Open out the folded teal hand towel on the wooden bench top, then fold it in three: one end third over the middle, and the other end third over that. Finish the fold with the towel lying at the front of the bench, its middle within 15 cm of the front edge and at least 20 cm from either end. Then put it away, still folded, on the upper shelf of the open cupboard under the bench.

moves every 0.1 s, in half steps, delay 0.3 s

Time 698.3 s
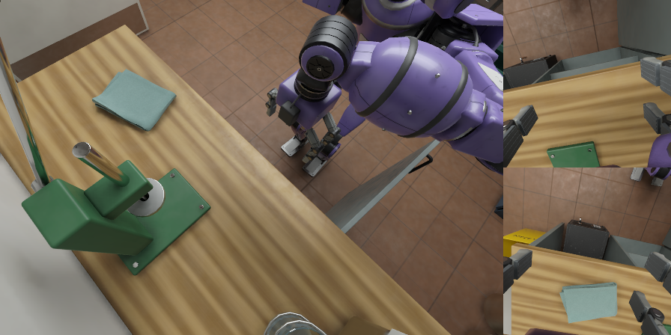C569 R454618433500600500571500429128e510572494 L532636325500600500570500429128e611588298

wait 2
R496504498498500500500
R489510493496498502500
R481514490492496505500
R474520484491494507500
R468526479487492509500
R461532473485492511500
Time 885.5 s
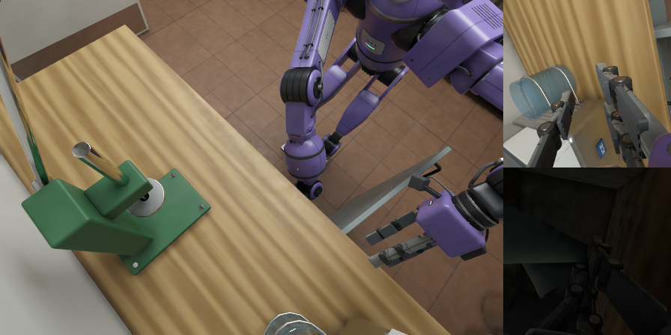C569 R520709269431503428496400500000e542643363 L576636257453581465565558548036e682608304

hold
hold
hold
hold
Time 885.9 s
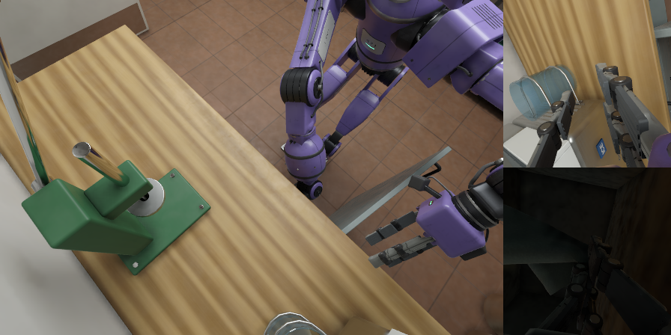C569 R520709269431503428496400500000e542643363 L576636257453581465565558548036e682608304

hold
hold
hold
hold
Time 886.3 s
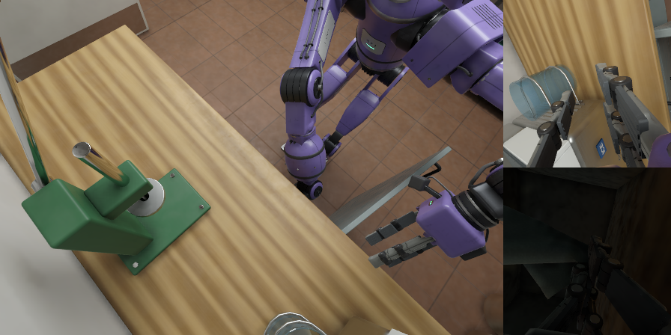C569 R520709268431503428496400500000e542643363 L576636257453581465565558548036e682608304

hold
hold
hold
hold
hold
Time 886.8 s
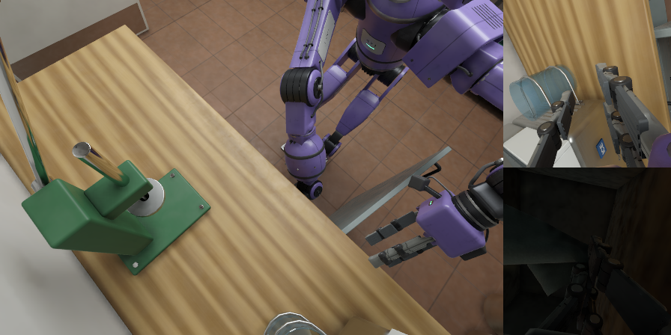C569 R520709268431503428496400500000e542643363 L576636257453581465565558548036e682608304

hold
hold
hold
hold
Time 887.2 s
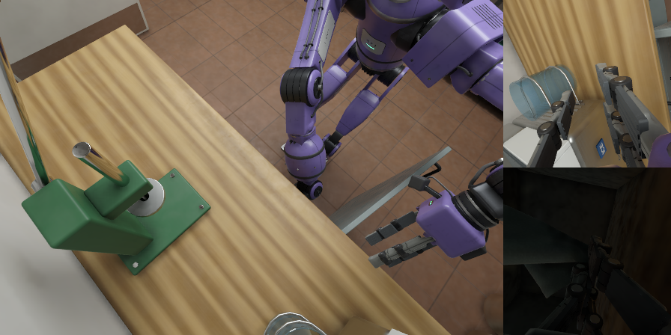C569 R520709268431503428496400500000e542643363 L576636257453581465565558548036e682608304

hold
hold
hold
hold
hold
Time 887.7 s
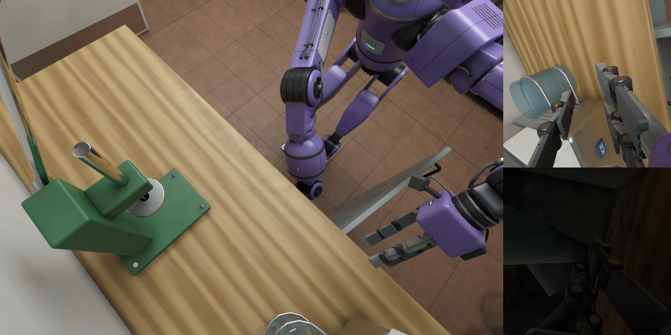C569 R520709268431503428496400500000e542643363 L576636257453581465565558548036e682608304

R498498504498502500500
R495496509496504502500
R492494517494506505500
R488490525491508507500
R483492530489510507500
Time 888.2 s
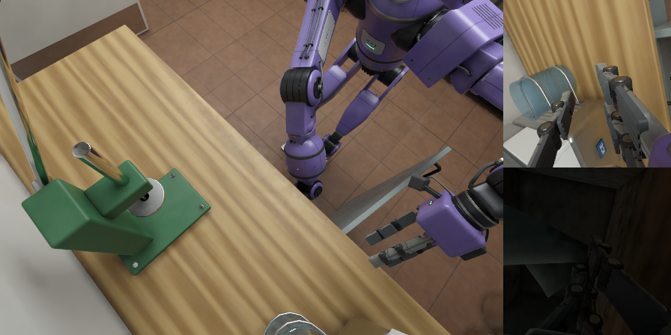C569 R519709269430502429496400502000e542643363 L576636257453581465565558548036e682608304

R479498532489512507500
R471510533490510505500
R467524531494506501500e493518509
R459534530496504498500
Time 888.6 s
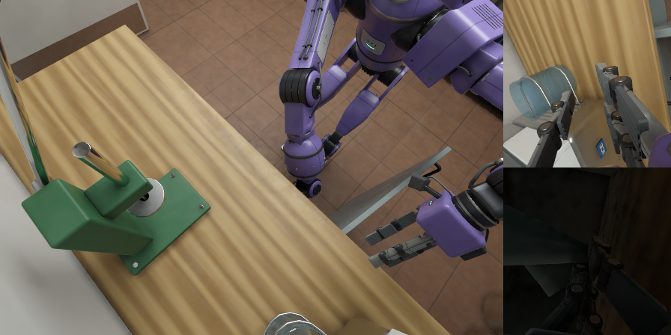C569 R517708274426495432500400507000e542644363 L576636257453581465565558548036e682608304

R457542530498502496500
R453546531497502494500
R454546528
R455546530500502496500
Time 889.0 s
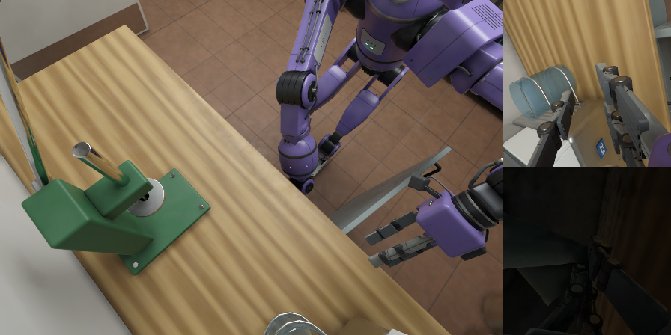C569 R510712280423491436501401513000e540649365 L576636257453581465565558548036e682608304

R455546530499502492500
R454546528501504490500
R456544528503506490500
R455542530503506490500
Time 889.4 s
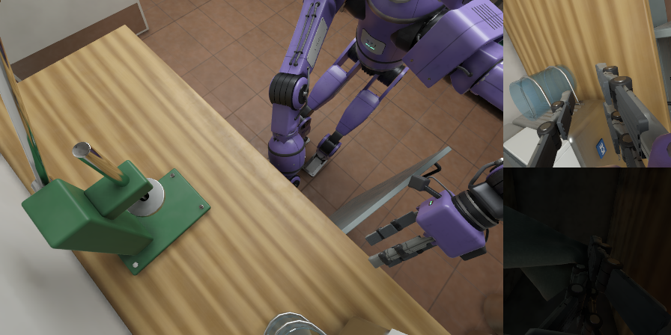C569 R500722287422492437498401514000e536655369 L576636257453581465565558548036e682608304

R454542528503506490500
R458540526503506488500
R464534523503506490500
R473524517503504492500
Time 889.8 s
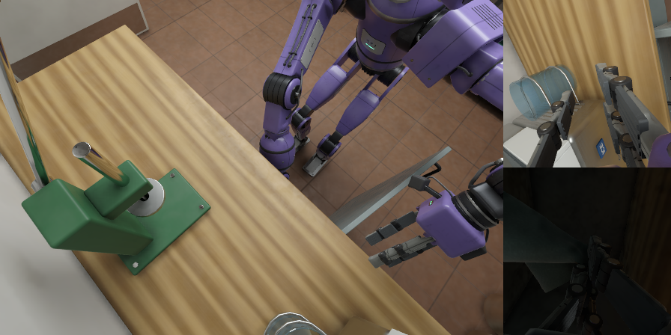C569 R490732293420499440491401514000e532660373 L576636257453581465565558548036e682608304

R483518512
R492506505502502498500
hold
hold
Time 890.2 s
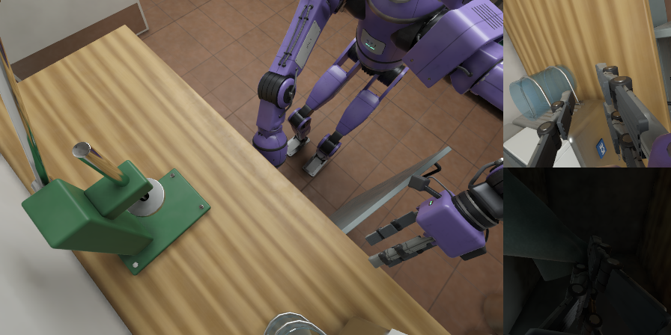C569 R481740298418506443484402512000e529663377 L576636257453581465565558548036e682608304

hold
R500500500
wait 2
R496506504502500498500
R491512511503502494500
R482520518505504489500e490492501
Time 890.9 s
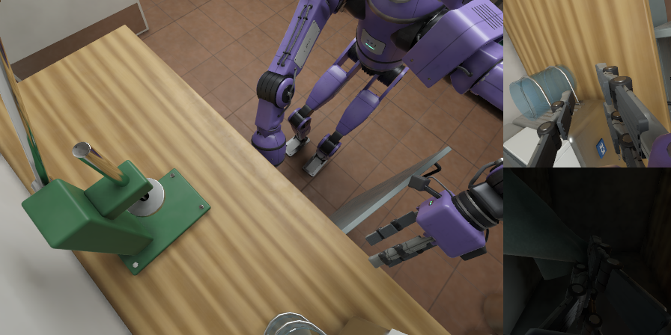C569 R481740299418507443483402512000e528663377 L576636257453581465565558548036e682608304

R476528524505506486500e484490503
R471536533506508483500
R471540537508508481500
R475538536508506481500
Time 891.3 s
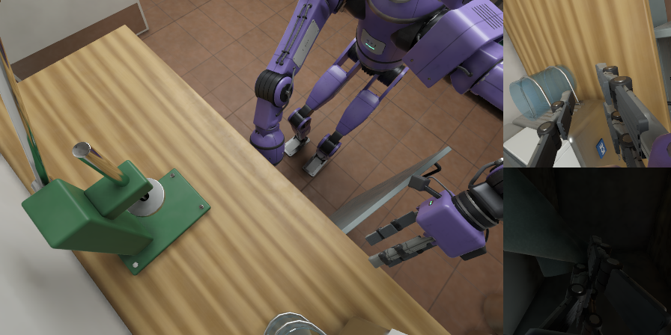C569 R478744302418513445478403509000e526662377 L576636257453581465565558548036e682608304

R483536536508506483500
R493534537509506487500
R503532536509504487500
R507532535507504487500
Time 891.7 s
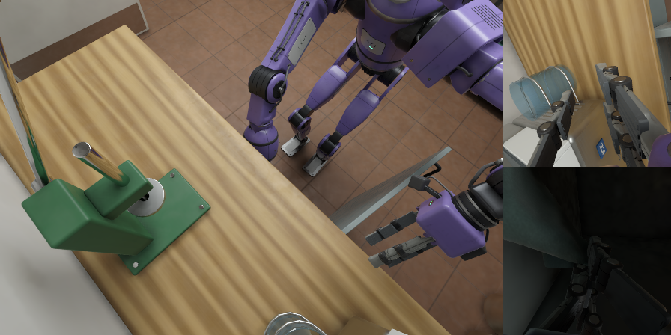C569 R473751308418526449467406506000e521661380 L576636257453581465565558548036e682608304

R509530535505504489500
R513532537507504491500
R511528535507504491500
R511528533505504489500
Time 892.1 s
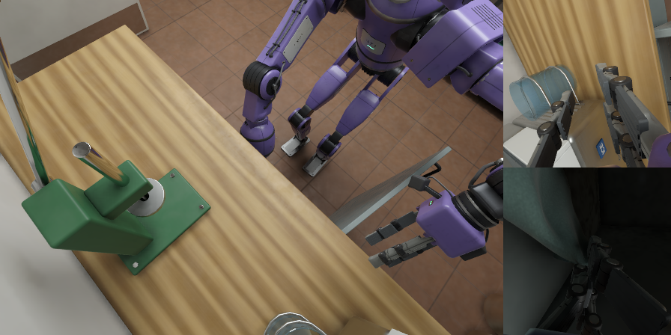C569 R473758316419536454458409502000e517660382 L576636257453581465565558548036e682608304

R509526529505504491500
R506520522503502494500
R503512514
R503506508502500498500
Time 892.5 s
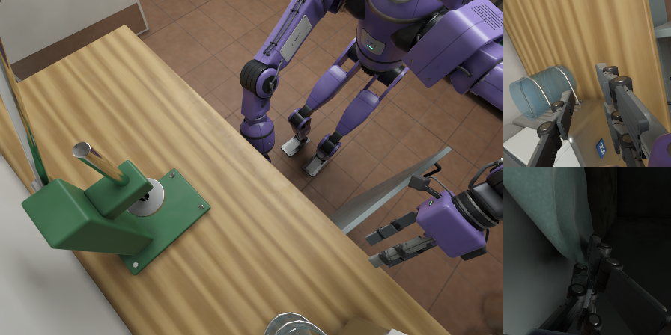C569 R475765324421544457452412500000e515661384 L576636257453581465565558548036e682608304

hold
hold
hold
R498498500500500500536
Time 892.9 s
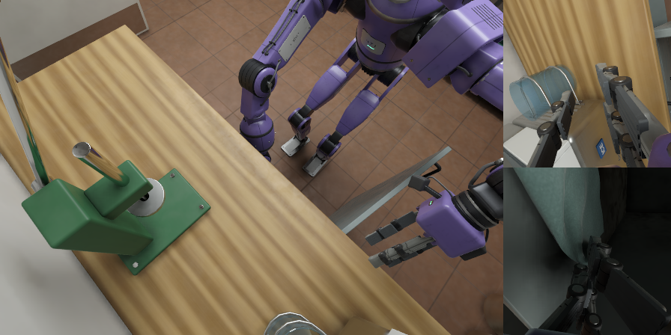C569 R476768327422547458449414498000e514661385 L576636257453581465565558548036e682608304

R498494500
R496490500500502500500
R496488500
R496488502e497486494
R496488502e499486492
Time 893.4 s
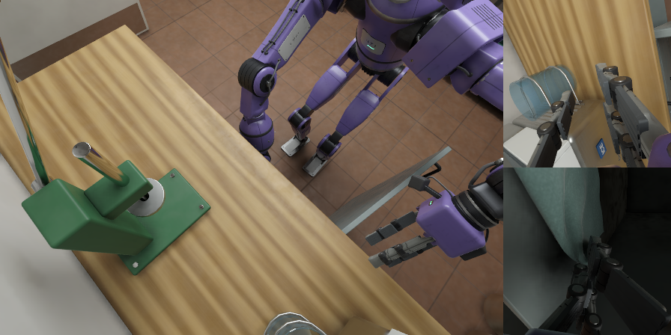C569 R476767327422547458449414498000e514660385 L576636257453581465565558548036e682608304

R499492506502500502500
R505498514
R510500519502498502500
R512502521504498504500
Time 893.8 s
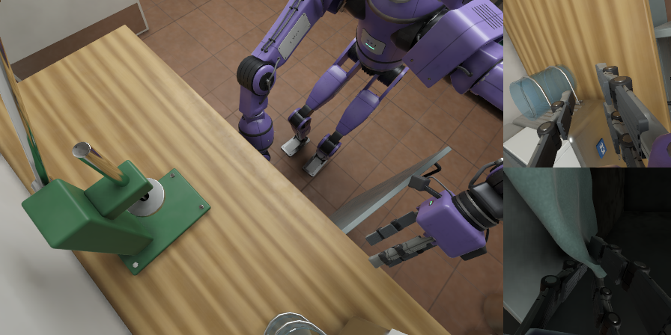C569 R475764328422547459449414499030e513657384 L576636257453581465565558548036e682608304

R522502524506498503500
R531500527506496503500
R537498529506496503500
R537500527506496503500
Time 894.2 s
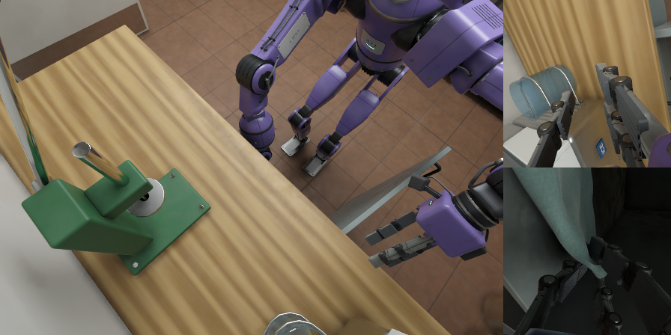C569 R478764332422547459451413495029e512657384 L576636257453581465565558548036e682608304

R532500521506496503500
R521500514
R511500507502500502500
hold
